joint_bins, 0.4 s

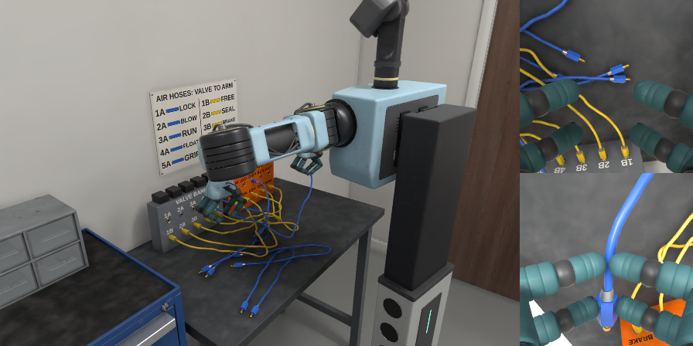R joints 53 36 -65 99 62 -96 -24, 460 -142 983, -2 0 -100, 19 98 0, 1, tips 19 -8 110, 19 10 110, -19 14 109, -19 -13 109. L joints 74 104 -92 136 81 -76 -56, 295 371 1030, 0 0 -100, -1 100 0, 33, tips 19 25 110, 19 -25 110, -19 -25 110, -19 25 109. Torso joints 833. Base. Camera -510 862 1549, 73 -57 -37, -62 -78 -2

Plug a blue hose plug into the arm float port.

140 111 125 97 129 131 85 0 128 128 128 128 128 128 128 128 128 128 128 128 128 129 128 129 128 128 128 77 128 128 128 128 128 128 128 128 128 128 128 128 128 128 128 128
